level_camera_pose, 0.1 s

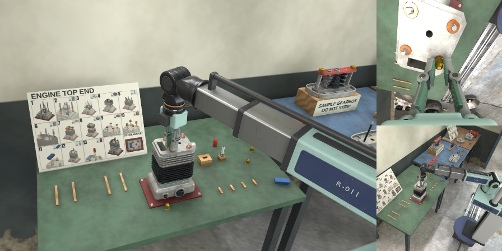R -6 621 854, 0 100 0, 68 0 -73, 14. Base. Camera 850, 4 54 84, 100 -8 0
R499655463500600500568500427014 B500500500

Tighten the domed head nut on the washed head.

R499655463500600500509500400007
